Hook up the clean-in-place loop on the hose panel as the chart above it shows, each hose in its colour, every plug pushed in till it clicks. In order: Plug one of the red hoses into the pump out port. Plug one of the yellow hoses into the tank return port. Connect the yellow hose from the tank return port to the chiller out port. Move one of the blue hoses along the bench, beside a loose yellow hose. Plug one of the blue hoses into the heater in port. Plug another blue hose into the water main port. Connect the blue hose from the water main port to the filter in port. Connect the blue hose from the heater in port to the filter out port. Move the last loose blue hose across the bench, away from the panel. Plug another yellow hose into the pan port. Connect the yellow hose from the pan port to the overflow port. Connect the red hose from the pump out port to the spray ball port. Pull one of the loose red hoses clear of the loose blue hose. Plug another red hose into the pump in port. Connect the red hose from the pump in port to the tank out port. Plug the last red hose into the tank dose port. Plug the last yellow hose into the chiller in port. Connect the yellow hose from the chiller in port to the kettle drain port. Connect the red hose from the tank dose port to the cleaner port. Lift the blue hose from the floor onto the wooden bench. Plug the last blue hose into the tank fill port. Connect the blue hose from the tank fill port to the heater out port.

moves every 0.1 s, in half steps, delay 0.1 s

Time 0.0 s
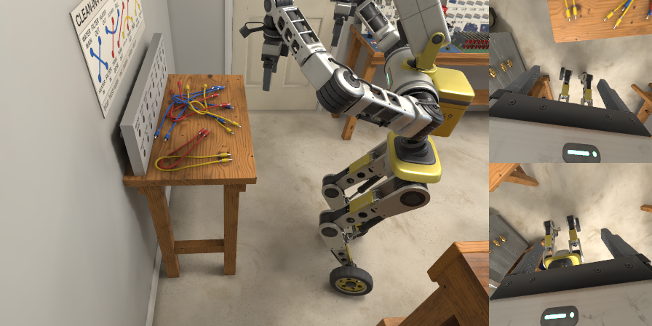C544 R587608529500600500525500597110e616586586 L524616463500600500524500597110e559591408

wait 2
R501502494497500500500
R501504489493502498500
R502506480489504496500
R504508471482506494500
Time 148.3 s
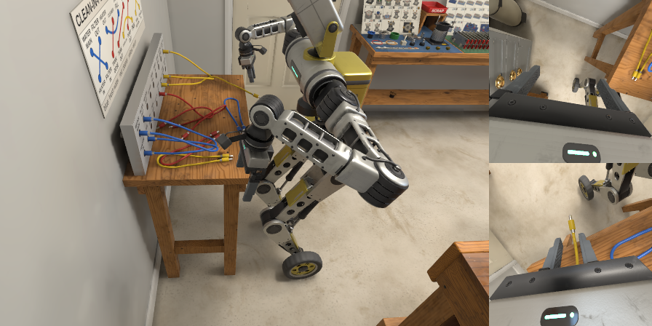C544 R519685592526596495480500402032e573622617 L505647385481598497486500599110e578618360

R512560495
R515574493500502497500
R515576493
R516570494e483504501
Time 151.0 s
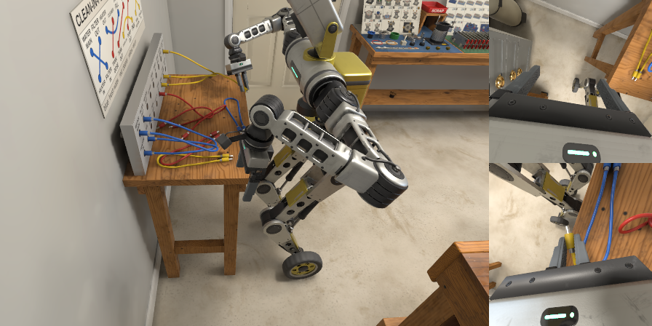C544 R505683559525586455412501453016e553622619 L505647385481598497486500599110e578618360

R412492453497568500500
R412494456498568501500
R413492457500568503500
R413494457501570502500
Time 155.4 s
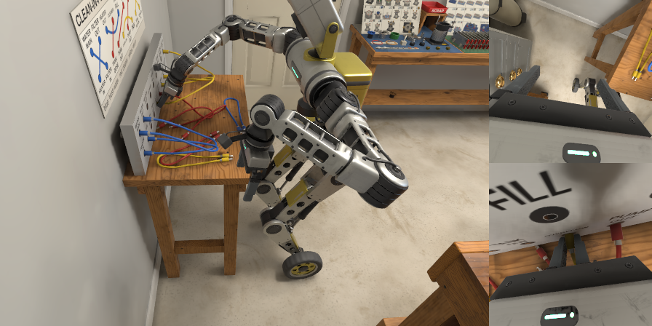C544 R416687533444583497494500600016e493622586 L505647385481598497486500599110e578619360

R506500498
hold
hold
R503500497500500500515
R505498496
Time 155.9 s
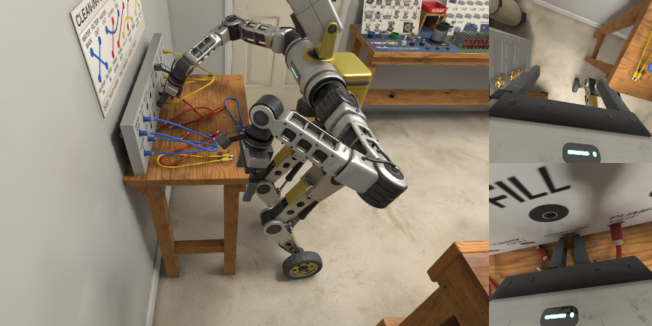C544 R416687533444582497494500600017e494622587 L505647385481598497486500599110e578619360

R518478493500496497500
R530460489501492494500
R531464475501484489500
R522486461503476482500e489482483
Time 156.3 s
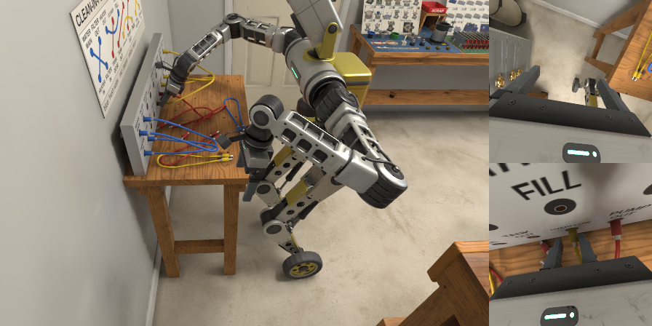C544 R421682531446584494490500599031e495619588 L505647385481598497486500599110e578619360

R516512443507464474500e474488462 Le503498500
R513528437509458470504
R513534440508460472500
R510532453508468481497
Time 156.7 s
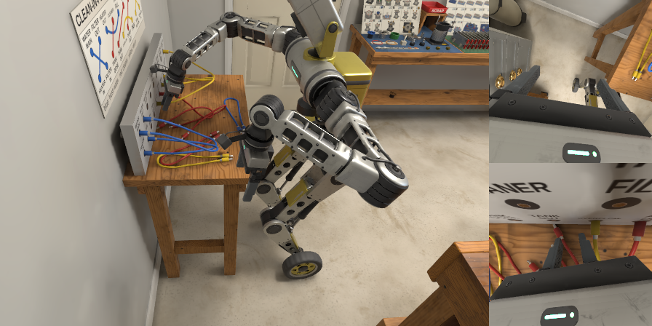C544 R424685519466593487464500593035e488619578 L505647385481598497486500599110e578618360

R507520474505482491500
hold
hold
hold
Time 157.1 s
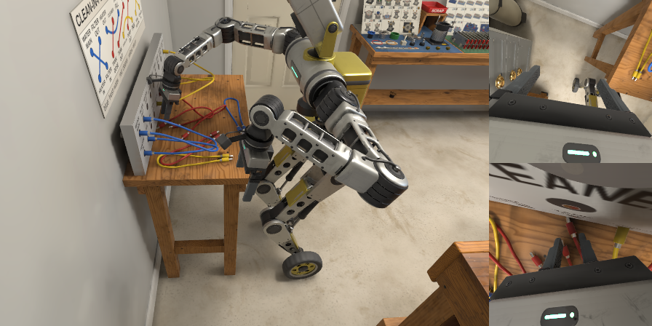C544 R426688514474595486453500588032e487620574 L505647385481598497486500599110e578618360

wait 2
R492526499
R485552497500502497500
R486560496
R491546495
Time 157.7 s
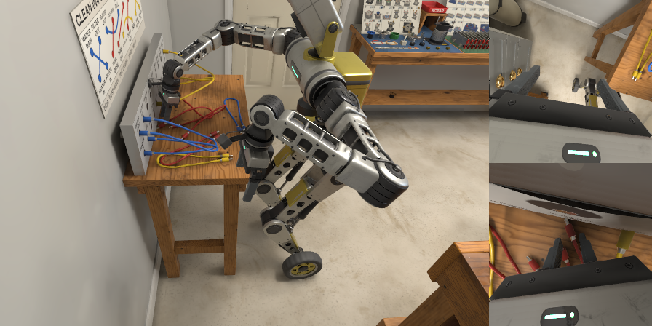C544 R424695514475596487454500589032e485625571 L505647385481598497486500599110e578618360

R495526497
R499508498
hold
hold
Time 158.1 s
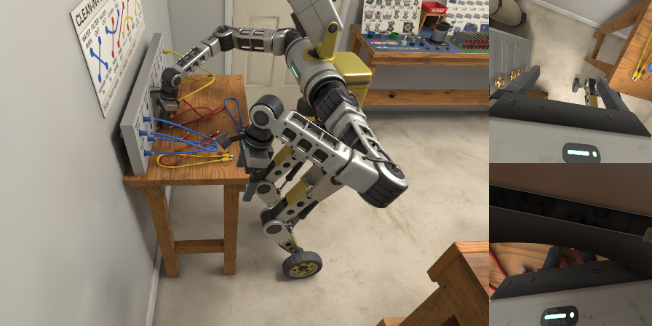C544 R423700513475596487454500589032e485627570 L505647385481598497486500599110e578618360

hold
R500500500500500500468
hold
hold
hold
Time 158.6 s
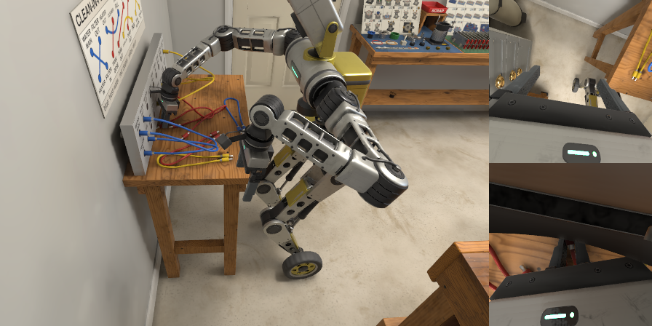C544 R423700513475596486454500589016e485627570 L505647385481598497486500599110e578618360

hold
hold
R501470504e501476507
R505442509
R512436518500502503500
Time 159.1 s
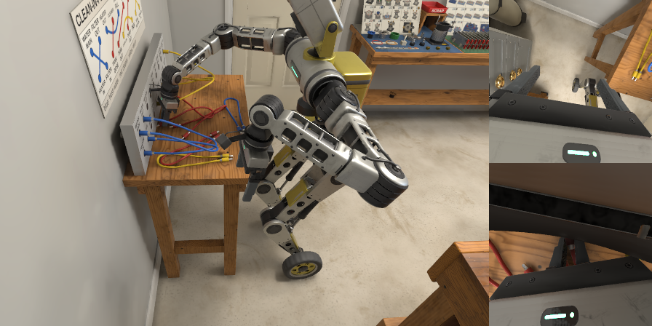C544 R423694514475596487454500589016e486623572 L505647385481598497486500599110e578618360

R517448527498506504500
R513456538498508504500
R508460553497510505500
R504458574496514508500
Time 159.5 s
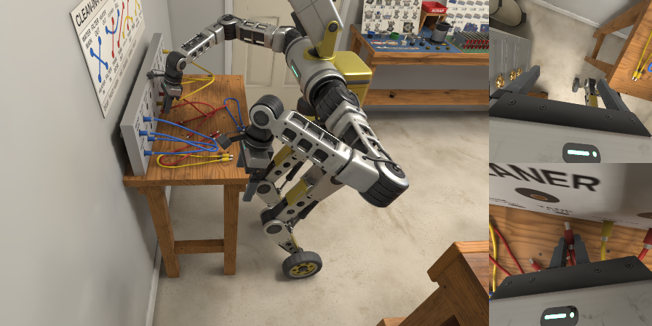C544 R426684522470594487459500591016e491618582 L505647385481598497486500599110e578618360

R504454593496518508500
R504454600496520511500e553482568
R504458600496520511500e559486565
R503462601496520511500e558496558
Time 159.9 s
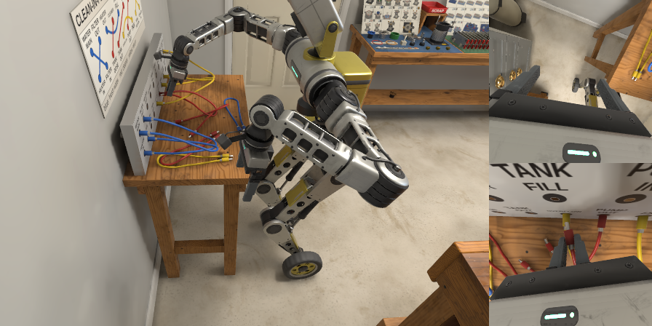C544 R427674543460591489472500596016e502615597 L505647385481598497486500599110e578618360

R501464605497522513500e563496554
R501464608497522513500
R500464604499520511500
R493474586500516510500
